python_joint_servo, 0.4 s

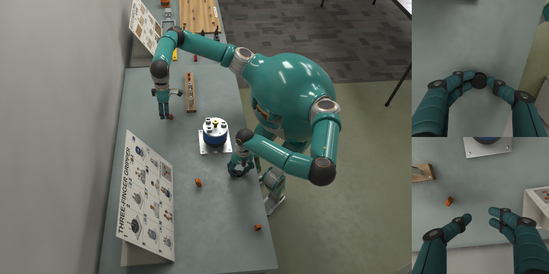R joints 131 82 -82 99 109 -97 -2, 518 -273 171, -1 1 -100, 66 75 0, 30, tips 0 -24 145, 12 22 146, -12 23 146. L joints 121 62 -86 123 -85 79 -127, 417 100 17, 0 0 -100, -82 57 0, 20, tips 0 18 144, 12 -17 145, -12 -20 146. Torso joints 334. Base. Camera 1030 564 1153, -43 -48 -77, -75 66 0
right.servo_j([2.292, 1.434, -1.432, 1.723, 1.909, -1.695, -0.039])
right.gripper.move(0.030)
right.move_thumb(0.000, -0.024, 0.145)
right.move_index(0.012, 0.022, 0.146)
right.move_middle(-0.012, 0.023, 0.146)
left.servo_j([2.112, 1.078, -1.498, 2.152, -1.490, 1.375, -2.223])
left.gripper.move(0.020)
left.move_thumb(0.000, 0.018, 0.144)
left.move_index(0.012, -0.017, 0.145)
left.move_middle(-0.012, -0.020, 0.146)
torso.move(0.334)
base.move(0.000, 0.000, 0.000)

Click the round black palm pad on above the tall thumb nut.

left.servo_j([2.138, 1.089, -1.472, 2.152, -1.449, 1.401, -2.231])
left.gripper.move(0.006)
left.move_thumb(0.000, 0.008, 0.141)
left.move_index(0.012, -0.010, 0.143)
left.move_middle(-0.012, -0.009, 0.143)
